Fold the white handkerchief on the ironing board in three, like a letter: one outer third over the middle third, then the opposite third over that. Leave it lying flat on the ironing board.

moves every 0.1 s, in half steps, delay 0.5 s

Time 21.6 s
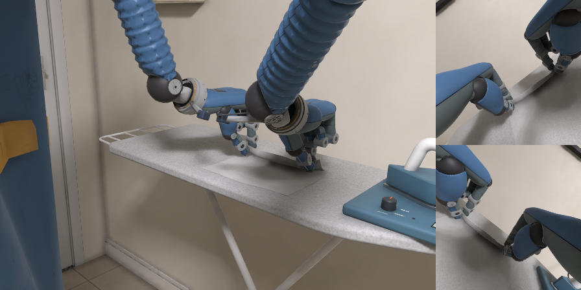C516 R560579492531589533550455574000t526561698i530586701m511572601r482568590e539464359 L524579526532589533429545445000t527440699i531416701m511428601r482431590e437439454

hold
hold
hold
hold
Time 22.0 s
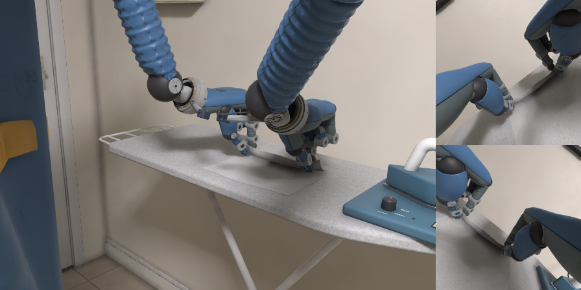C516 R560579492531589533550455574000t526561698i530586701m511572601r482568590e539464359 L524579526531589533429545445000t527440699i531416701m511428601r482431590e436439454

hold
hold
hold
hold
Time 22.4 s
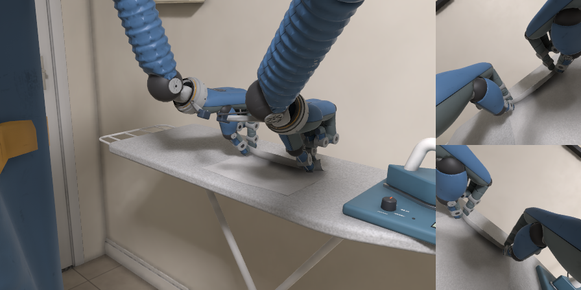C516 R560579492531589533550455574000t526561698i530586701m511572601r482568590e539463359 L524579526531589533429545445000t527440699i531416701m511428601r482431590e437439454

hold
hold
hold
hold
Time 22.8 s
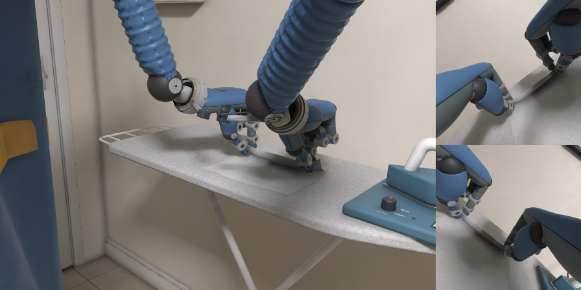C516 R560579492531589533550455574000t526561698i530586701m511572601r482568590e539463359 L524579526531589533429545445000t527440699i531416701m511428601r482431590e437439454

hold
hold
hold
hold
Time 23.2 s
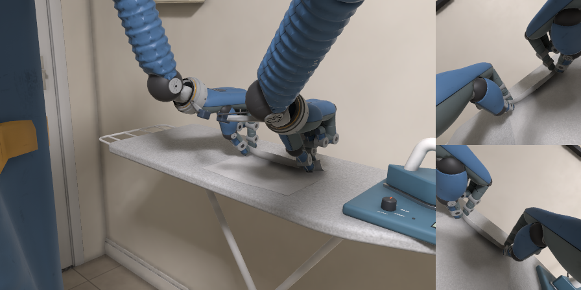C516 R560579492531589533550455574000t526561698i530586701m511572601r482568590e539463359 L524579526531589533429545445000t527440699i531416701m511428601r482431590e437439454

hold
hold
hold
hold
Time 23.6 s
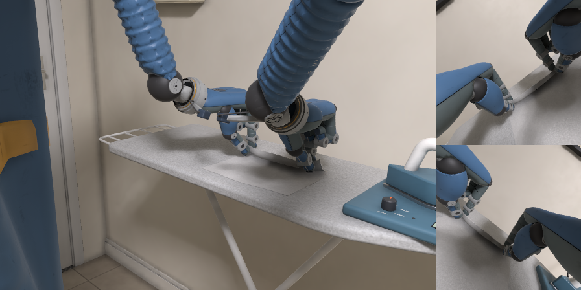C516 R560579492531589533550455574000t526561698i530586701m511572601r482568590e539463359 L524579526531589533429545445000t527440699i531416701m511428601r482431590e437439454

hold
hold
hold
hold
